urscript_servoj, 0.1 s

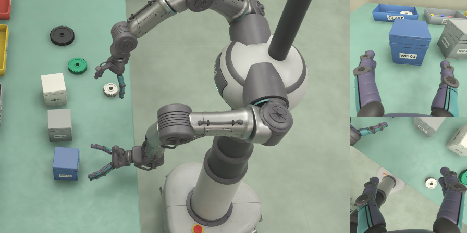R joints 139 -15 11 86 15 -38 57, 406 -38 187, 20 17 -97, 65 -76 0, 82, tips 0 -47 96, 8 46 97, -8 46 97. L joints 99 2 11 97 0 70 78, 456 132 59, 95 -7 -31, -7 -100 0, 83, tips 0 50 96, 8 -49 97, -8 -49 97. Torso joints 355. Camera 460 884 1415, -15 -55 -82, -99 10 12
servoj([2.4192, -0.2619, 0.1905, 1.4970, 0.2699, -0.6581, 0.9863]) # right
rq_move(3) # right
set_thumb([0.000, -0.047, 0.096]) # right
set_index([0.008, 0.046, 0.097]) # right
set_middle([-0.008, 0.046, 0.097]) # right
servoj([1.7261, 0.0342, 0.1985, 1.6984, -0.0064, 1.2160, 1.3562]) # left
rq_move(0) # left
set_thumb([0.000, 0.050, 0.096]) # left
set_index([0.008, -0.049, 0.097]) # left
set_middle([-0.008, -0.049, 0.097]) # left
set_torso([0.355])

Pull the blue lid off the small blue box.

servoj([2.4187, -0.2615, 0.1903, 1.4955, 0.2693, -0.6596, 0.9846]) # right
servoj([1.7034, 0.0304, 0.1994, 1.6414, -0.0068, 1.1808, 1.3558]) # left
